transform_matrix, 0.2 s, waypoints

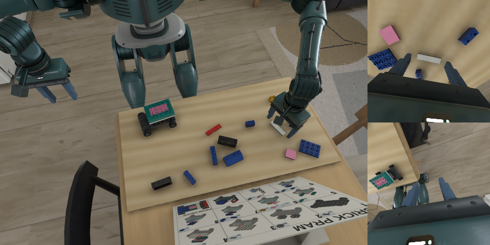R 340 -271 242, 0 0 -100, -2 -100 0, 50. L 456 396 39, 0 0 -100, -92 -38 0, 85. Base. Camera 793 21 752, -50 5 -86, 18 98 -4
right matrix: 1.000 -0.022 0.002 0.340 -0.022 -1.000 -0.001 -0.271 0.002 0.001 -1.000 0.242; gripper: 0.050
left matrix: 0.383 -0.924 -0.003 0.456 -0.924 -0.383 0.002 0.396 -0.003 0.002 -1.000 0.039; gripper: 0.085
base: 0.000 0.000 0.000

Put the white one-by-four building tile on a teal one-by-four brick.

left matrix: 0.383 -0.924 -0.003 0.456 -0.924 -0.383 0.002 0.398 -0.003 0.002 -1.000 0.032
